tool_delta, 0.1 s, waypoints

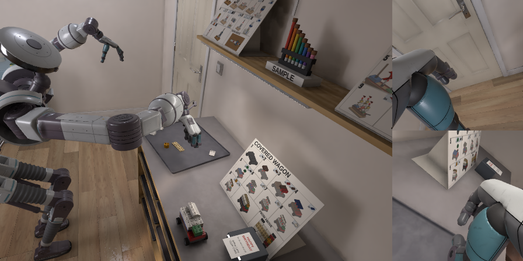R 59 749 1038, 1 100 -3, 55 -3 -83, 9, tips 24 38 133, 26 79 135, 9 55 92. L -549 537 1705, 0 100 0, -78 0 -62, 119, tips 21 14 152, 30 -130 154, 6 -130 154. Camera 866, 6 53 84, 99 -11 0

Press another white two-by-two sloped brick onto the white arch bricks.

R528459504499501502501t500501500i499499500m500500500 L500500500500500501500
